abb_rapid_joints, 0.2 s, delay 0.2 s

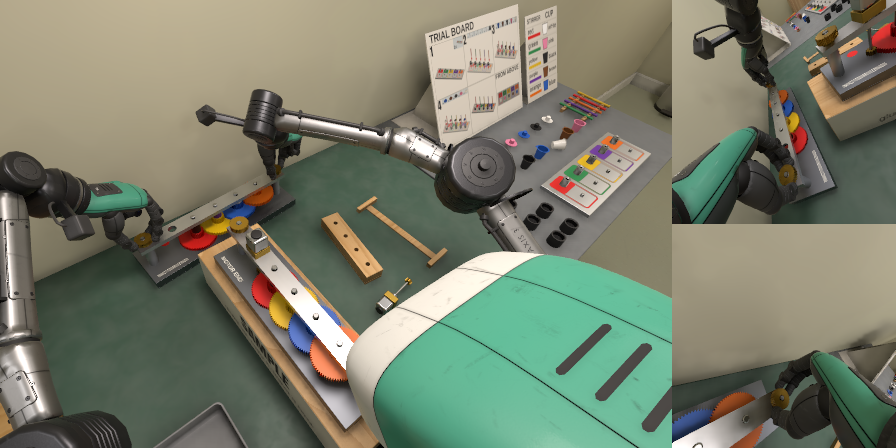R joints 136 11 -113 55 83 -87 86, 736 -125 92, 1 0 -100, 70 -72 1, 20, tips 14 28 124, 24 63 125, 5 64 125, -10 43 56, -22 42 51. L joints 116 27 -71 44 109 -88 -55, 704 162 91, 0 -1 -100, -25 97 0, 20, tips 15 -28 124, 25 -62 126, 6 -63 125, -10 -43 56, -22 -42 51. Torso joints 84. Base. Camera 201 189 621, 48 -46 -75, -62 -78 8
T_ROB_R: MoveAbsJ [136.5,10.9,-113.0,55.4,83.0,-87.4,86.0], vmax, fine, tool0;
T_ROB_R: g_MoveTo 20.2;
T_ROB_R: Set_thumb [13.9,28.4,123.9];
T_ROB_R: Set_index [23.7,63.4,125.0];
T_ROB_R: Set_middle [5.4,63.7,124.7];
T_ROB_R: Set_ring [-10.4,42.8,55.7];
T_ROB_R: Set_little [-21.9,41.7,50.9];
T_ROB_L: MoveAbsJ [116.3,26.8,-70.6,44.3,108.9,-87.8,-54.8], vmax, fine, tool0;
T_ROB_L: g_MoveTo 19.9;
T_ROB_L: Set_thumb [14.8,-27.6,124.4];
T_ROB_L: Set_index [24.8,-62.3,126.0];
T_ROB_L: Set_middle [6.3,-62.7,125.2];
T_ROB_L: Set_ring [-10.0,-42.7,55.9];
T_ROB_L: Set_little [-21.9,-41.9,50.7];
Set_torso [84.2];
Set_base [0.0,0.0,0.0];

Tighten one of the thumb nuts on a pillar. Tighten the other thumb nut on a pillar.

T_ROB_R: MoveAbsJ [136.4,10.8,-112.9,55.2,83.1,-87.5,85.9], vmax, fine, tool0;
T_ROB_R: g_MoveTo 25.6;
T_ROB_R: Set_thumb [13.7,25.9,124.0];
T_ROB_R: Set_index [23.9,66.8,125.2];
T_ROB_R: Set_middle [5.4,66.9,125.0];
T_ROB_R: Set_ring [-10.6,42.4,55.6];
T_ROB_R: Set_little [-21.4,41.7,50.9];
T_ROB_L: MoveAbsJ [116.3,27.0,-70.7,44.8,108.8,-87.6,-54.4], vmax, fine, tool0;
T_ROB_L: g_MoveTo 25.6;
T_ROB_L: Set_thumb [14.5,-24.2,124.2];
T_ROB_L: Set_index [24.9,-64.7,126.0];
T_ROB_L: Set_middle [6.3,-66.6,124.9];
T_ROB_L: Set_ring [-10.1,-42.9,55.8];
T_ROB_L: Set_little [-21.5,-41.9,50.6];
